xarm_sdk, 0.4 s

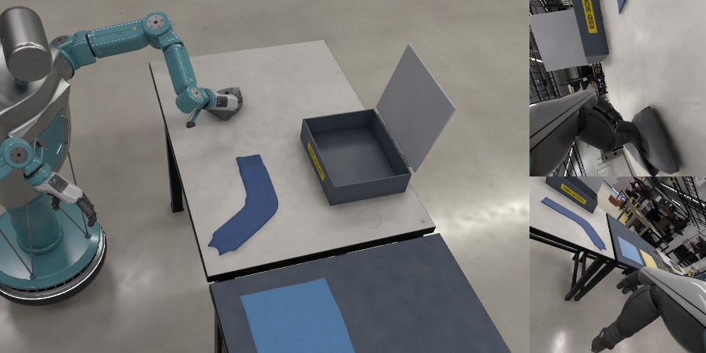R 466 -285 154, 0 0 -100, 100 -1 0, 93, tips 15 -7 124, 22 101 125, 4 101 125. L 630 379 57, -23 78 -59, -96 -28 0, 9, tips 15 -35 124, 21 -59 125, 4 -59 125. Base. Camera 1169 -1028 1379, -18 64 -75, 94 33 6
right.set_servo_cartesian([466.2, -284.6, 153.7, 179.9, 0.2, 89.2])
right.set_gripper_position(825)
right.move_thumb(14.9, -7.2, 124.4)
right.move_index(21.5, 100.7, 125.1)
right.move_middle(4.0, 101.1, 125.3)
left.set_servo_cartesian([629.6, 378.8, 56.5, -179.6, 54.1, -73.3])
left.set_gripper_position(77)
left.move_thumb(15.0, -35.3, 124.4)
left.move_index(21.1, -59.0, 124.7)
left.move_middle(3.9, -58.9, 125.0)
base.move(0.0, 0.0, 0.0)

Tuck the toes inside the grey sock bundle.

right.set_servo_cartesian([466.3, -284.7, 153.8, 179.9, 0.2, 89.2])
right.move_middle(4.0, 100.5, 125.2)
left.set_servo_cartesian([629.0, 368.5, 55.9, -179.9, 51.5, -76.8])
left.set_gripper_position(211)
left.move_thumb(15.0, -27.6, 124.5)
left.move_index(21.0, -66.3, 125.1)
left.move_middle(3.9, -67.2, 124.9)
base.move(-0.2, 0.0, 0.0)
